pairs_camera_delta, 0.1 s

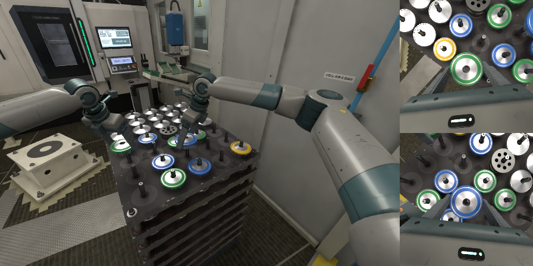R -61 27 707, -31 73 61, 41 -48 78, 96. L -313 49 669, 9 62 78, 97 12 -21, 96. Base. Camera 560, 0 -85 -53

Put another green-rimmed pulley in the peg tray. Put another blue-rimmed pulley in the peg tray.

R: position x=+2 y=+6 z=+19 rotation rx=+0.3 ry=+0.4 rz=+0.8 grip=-10 | L: position x=-1 y=+2 z=+24 rotation rx=+0.6 ry=+0.1 rz=+0.3 grip=-10 | base forward=+0 left=+0 turn_left=+0.0
